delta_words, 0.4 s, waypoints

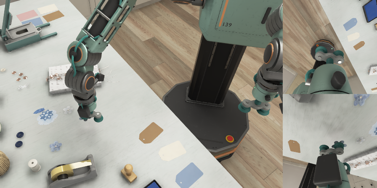R -159 735 503, 6 100 -2, -98 6 20, 0. L 309 541 401, 0 100 0, -98 0 19, 40. Camera 1554, 1 77 64, 100 -2 0

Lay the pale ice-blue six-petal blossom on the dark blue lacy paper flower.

R left 151 up 26 away 42 cw 4 L left 1
